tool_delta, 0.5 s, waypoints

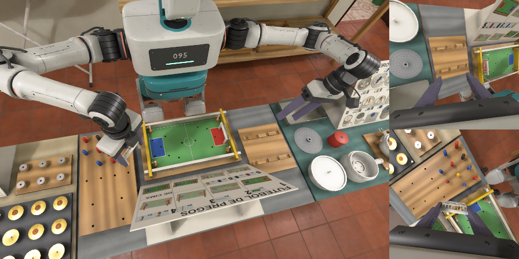R -156 638 236, 0 100 0, 46 0 89, 76. L 401 608 385, -33 94 -8, -92 -34 -22, 76. Base. Camera 747, 7 89 46, 100 -8 0

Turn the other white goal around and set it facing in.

R482564503499500432490 L500500500
